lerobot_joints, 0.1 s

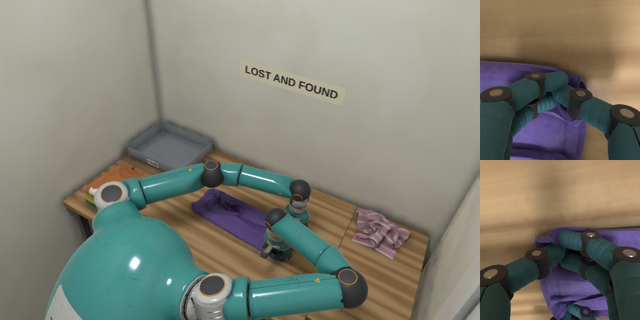R joints 119 77 -83 131 84 -77 -16, 454 -167 817, 22 3 -97, -15 99 0, 0, tips 0 -5 140, 12 7 143, -12 7 143. L joints 128 10 -79 47 -91 87 -17, 579 -144 819, 13 2 -99, 15 -99 0, 0, tips 0 2 139, 12 -1 141, -12 -8 143. Torso joints 329. Base. Camera -242 -605 1885, 57 53 -63, 70 -71 4
{"right_j1.pos": 119.0, "right_j2.pos": 77.3, "right_j3.pos": -82.8, "right_j4.pos": 131.4, "right_j5.pos": 83.8, "right_j6.pos": -76.5, "right_j7.pos": -16.0, "right_grip.pos": 0, "right_thumb_x.pos": 0.0, "right_thumb_y.pos": -4.5, "right_thumb_z.pos": 140.3, "right_index_x.pos": 11.5, "right_index_y.pos": 6.8, "right_index_z.pos": 143.1, "right_middle_x.pos": -11.5, "right_middle_y.pos": 6.6, "right_middle_z.pos": 143.0, "left_j1.pos": 127.9, "left_j2.pos": 9.7, "left_j3.pos": -79.0, "left_j4.pos": 46.9, "left_j5.pos": -91.3, "left_j6.pos": 87.3, "left_j7.pos": -16.8, "left_grip.pos": 0, "left_thumb_x.pos": 0.0, "left_thumb_y.pos": 2.0, "left_thumb_z.pos": 139.4, "left_index_x.pos": 11.5, "left_index_y.pos": -1.0, "left_index_z.pos": 141.5, "left_middle_x.pos": -11.5, "left_middle_y.pos": -7.9, "left_middle_z.pos": 143.3, "t1.pos": 329.3, "forward.pos": 0.0, "left.pos": 0.0, "turn_left.pos": 0.0}

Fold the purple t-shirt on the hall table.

{"right_j1.pos": 118.8, "right_j2.pos": 76.7, "right_j3.pos": -83.0, "right_j4.pos": 131.2, "right_j5.pos": 83.4, "right_j6.pos": -76.5, "right_j7.pos": -15.7, "right_grip.pos": 0, "right_thumb_x.pos": 0.0, "right_thumb_y.pos": 13.5, "right_thumb_z.pos": 130.3, "right_index_x.pos": 11.5, "right_index_y.pos": -9.2, "right_index_z.pos": 136.1, "right_middle_x.pos": -11.5, "right_middle_y.pos": -8.4, "right_middle_z.pos": 136.0, "left_j1.pos": 127.5, "left_j2.pos": 10.0, "left_j3.pos": -79.2, "left_j4.pos": 47.5, "left_j5.pos": -91.5, "left_j6.pos": 87.1, "left_j7.pos": -16.5, "left_grip.pos": 0, "left_thumb_x.pos": 0.0, "left_thumb_y.pos": -12.1, "left_thumb_z.pos": 132.2, "left_index_x.pos": 11.5, "left_index_y.pos": 7.9, "left_index_z.pos": 137.2, "left_middle_x.pos": -11.5, "left_middle_y.pos": 6.9, "left_middle_z.pos": 137.1, "t1.pos": 329.0, "forward.pos": -0.2, "left.pos": -0.1, "turn_left.pos": 0.0}
